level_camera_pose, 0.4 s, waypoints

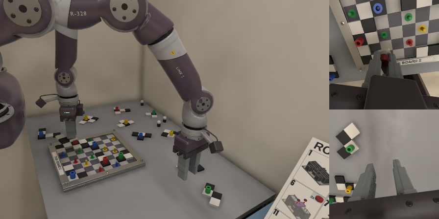R 96 417 545, 0 100 0, -73 0 -69, 34. L -315 438 757, -1 100 1, 21 1 -98, 15. Base. Camera 533, 3 39 92, 100 -7 0
R524604386500600500427500431034 L421609439499600501521501402015 B500500500

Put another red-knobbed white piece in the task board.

R524604387500600500427500432034 L428612428500600500506500400000
